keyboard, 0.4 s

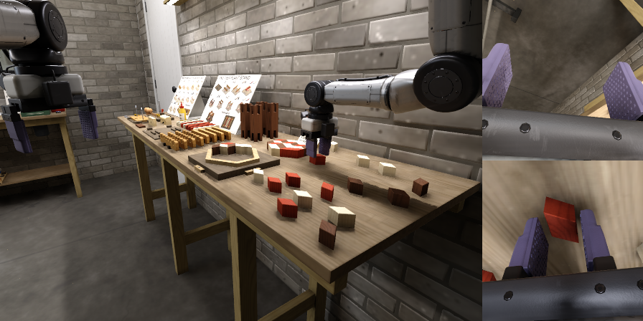R 227 235 779, 0 100 0, 92 0 39, 36. L -318 96 449, 0 100 0, 57 0 82, 94. Base. Camera 274, -1 31 95, 100 3 0

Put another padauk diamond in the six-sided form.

R> f2 x36
